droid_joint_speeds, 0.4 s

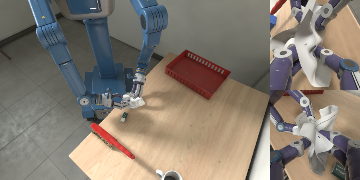R joints 77 -18 55 95 -61 -79, 508 156 60, -3 94 -35, 98 10 19, 11, tips 0 -14 143, 12 12 144, -12 15 145. L joints 86 13 109 148 -78 -157, 487 204 47, 78 -34 -53, -63 -38 -68, 0, tips 0 6 146, 12 -5 148, -12 -4 146. Torso joints 689. Camera 997 153 799, -60 6 -80, 13 99 -2

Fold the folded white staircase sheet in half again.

[0.00, 0.00, 0.00, 0.00, 0.00, 0.00, 0.92, 0.000, -0.016, 0.010, 0.000, 0.009, 0.006, 0.000, 0.010, 0.005, 0.00, 0.00, 0.00, 0.00, 0.00, 0.00, 1.00, 0.000, 0.000, 0.000, 0.000, 0.000, 0.000, 0.000, 0.000, 0.000, 0.000]
